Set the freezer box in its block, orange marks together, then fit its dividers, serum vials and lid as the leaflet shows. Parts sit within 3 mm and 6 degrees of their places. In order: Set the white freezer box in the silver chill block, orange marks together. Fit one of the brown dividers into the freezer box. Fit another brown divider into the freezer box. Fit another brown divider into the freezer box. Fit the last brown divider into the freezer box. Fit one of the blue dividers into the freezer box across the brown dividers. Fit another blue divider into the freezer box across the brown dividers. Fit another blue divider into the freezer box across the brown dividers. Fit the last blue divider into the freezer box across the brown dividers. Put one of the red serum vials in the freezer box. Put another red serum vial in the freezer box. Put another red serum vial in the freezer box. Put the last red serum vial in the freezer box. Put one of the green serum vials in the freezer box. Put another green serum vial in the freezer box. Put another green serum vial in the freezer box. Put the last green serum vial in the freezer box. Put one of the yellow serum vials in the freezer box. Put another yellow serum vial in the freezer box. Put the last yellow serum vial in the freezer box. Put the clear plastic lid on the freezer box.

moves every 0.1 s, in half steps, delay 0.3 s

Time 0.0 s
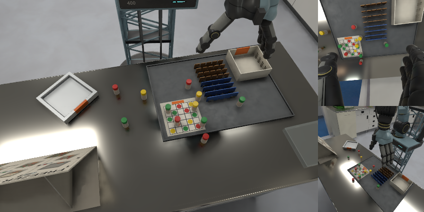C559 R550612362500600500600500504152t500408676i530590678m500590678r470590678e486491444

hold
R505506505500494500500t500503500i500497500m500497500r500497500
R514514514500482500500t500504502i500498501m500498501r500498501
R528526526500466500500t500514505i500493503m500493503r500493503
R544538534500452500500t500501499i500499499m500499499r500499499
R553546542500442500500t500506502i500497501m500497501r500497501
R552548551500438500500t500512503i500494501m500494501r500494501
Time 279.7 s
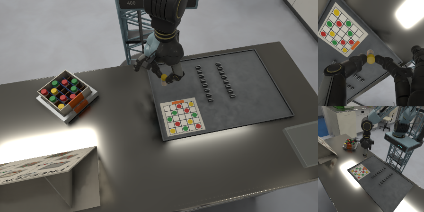C559 R498649366500600500421500561014t500480675i530600674m500517677r470600674e535504445

R372502520m500479491e449500459
R372498522t500513495i500499500e445500462
R374496522m500480491
R375496519501500504500
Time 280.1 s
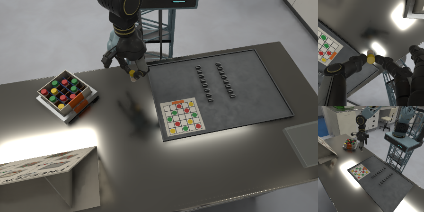C559 R470649370499600501421499561014t500480675i530595676m500517678r470595676e523502437

R373496516
R371496516
R375498513
R393502513500500502500
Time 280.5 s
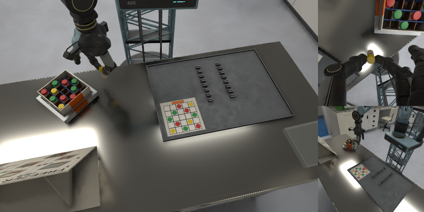C559 R443648374499600502421498561014t500480675i530594676m500517678r470595677e510502429

R415506511
R439510512
R459512508500500502500e482514476
R477512506
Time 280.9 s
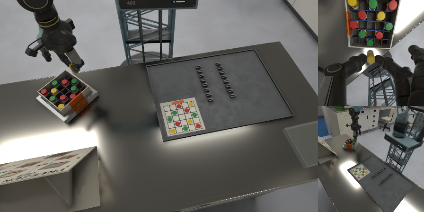C559 R417648377498600502421497561014t500480675i530594676m500517678r470595677e495504419

R490512504
hold
hold
hold
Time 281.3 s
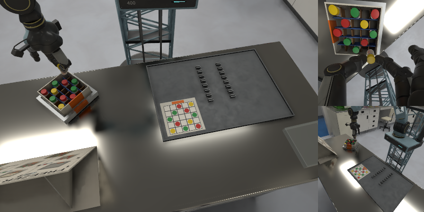C559 R407651379498600502420497561014t500480675i530594676m500517678r470595677e490508414

hold
hold
R500502502
R499504506500502502500
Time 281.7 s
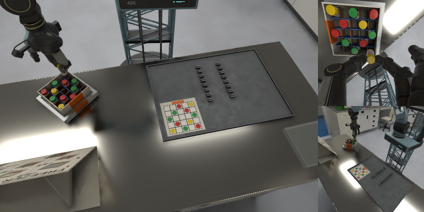C559 R406652379497600502421496561014t500480675i530594676m500517678r470595677e489508414

R499508506
R501510504
R498512502
R499510504
R499510504
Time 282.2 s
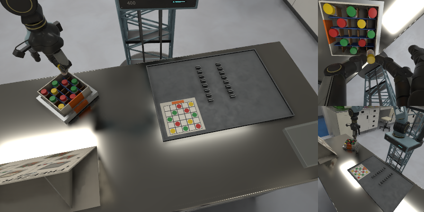C559 R406653380496600502421496561014t500480675i530594676m500517678r470595677e489508413

R499510504
R498510502
R500508500
R500506500
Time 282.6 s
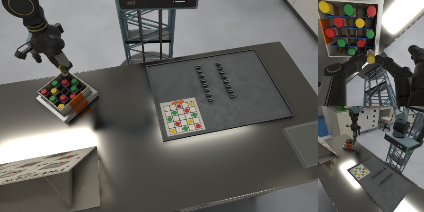C559 R406655381496600502421496561014t500480675i530594676m500517678r470595677e488509412

R498508502
R498510500
R500510498
R499508496
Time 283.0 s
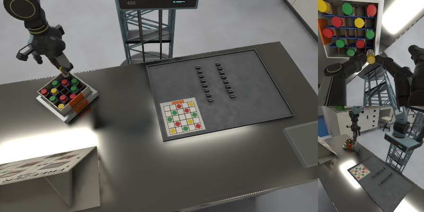C559 R406657381496600502421496561014t500480675i530594676m500517678r470595677e488509411

R499508496
hold
hold
hold
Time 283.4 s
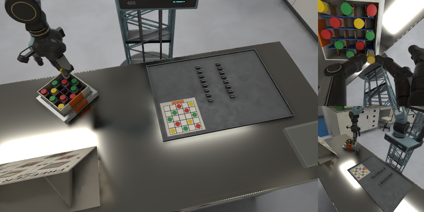C559 R405659381496600502421496561014t500480675i530594676m500517678r470595677e487511410

R502500502
R504500501t500510497m500485494
Rt500503499m500495498
Rt500499500m500501500
hold
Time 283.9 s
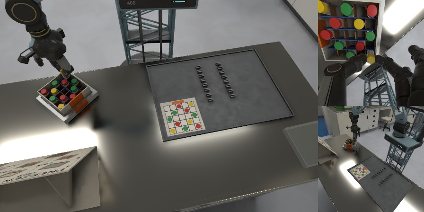C559 R406660381496600502421496561014t500480675i530594676m500517678r470595677e487511410

Rt500499500
Rt500499500m500500499
Rt500497500i500502499m500503500r500502499
Rt500495500m500505500
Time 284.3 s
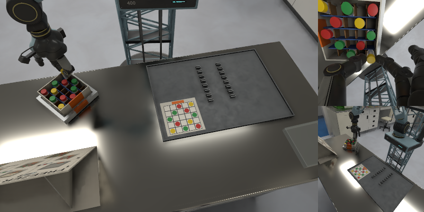C559 R406660381496600502421496561018t500478676i530594676m500519678r470595677e487511410

hold
Rt500498500i500513493r500515492
R500496500t500499500i500517491m500502500r500519489
R500480500t500498500i500521487m500502500r500518489
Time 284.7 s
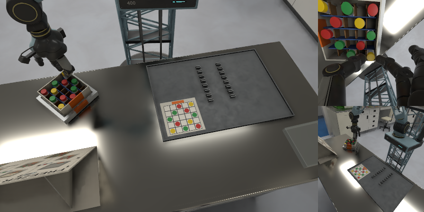C559 R406660381496600502421496561023t500476676i530595675m500522678r470596676e487511410

R500462500m500502500r500514490
R500452498i500511492r500511491
R498450498i500507495
R500462498i500506496r500504496
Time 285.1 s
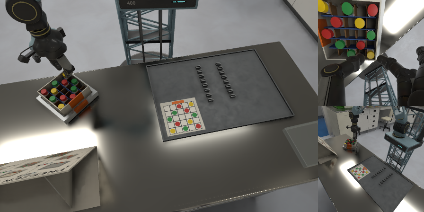C559 R406658381496600502421496561028t500473676i530611667m500525678r470613667e487510411

R500476502
R500490500i500501499r500502499
Ri500501499
hold
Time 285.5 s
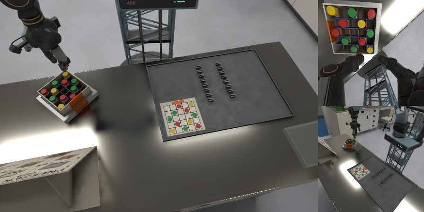C559 R406648380496600502421496561031t500472676i530623658m500526678r470623658e490506417

hold
R500500502500488498500
R501502504500474498500
R499502508497458496500
